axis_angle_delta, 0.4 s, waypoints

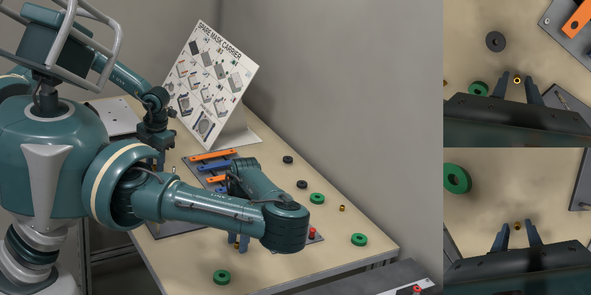R 334 -291 14, 1 0 -100, 22 97 0, 33. L 437 102 15, 0 0 -100, -3 -100 0, 34. Base. Camera -671 -1014 1002, 68 54 -50, 65 -76 6

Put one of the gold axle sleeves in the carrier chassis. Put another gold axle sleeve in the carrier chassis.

right position: 0.0 0.0 0.0; rotation: -0.98 0.22 0.02 0.4; gripper: 0.0
left position: 0.0 0.0 0.0; rotation: 0.99 -0.15 -0.05 0.4; gripper: 0.0
base: 0.0 0.0 0.0
